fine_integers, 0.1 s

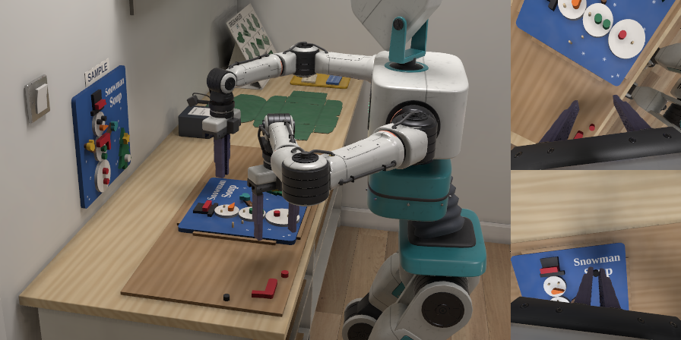R 535 -104 882, 0 0 -100, -31 -95 0, 13. L 342 192 875, 0 -1 -100, -80 -60 0, 79. Base. Camera 132 1714 1701, 15 -90 -40, -98 -17 1
53452,-10351,88199,31013,-4865,-21,1342,34199,19195,87531,28083,-14012,98,7902,0,0,0

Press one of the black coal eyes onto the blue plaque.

52104,-4605,88110,31054,-4868,-42,1188,33682,24901,87504,29989,-9302,-21,7902,4,-4,0
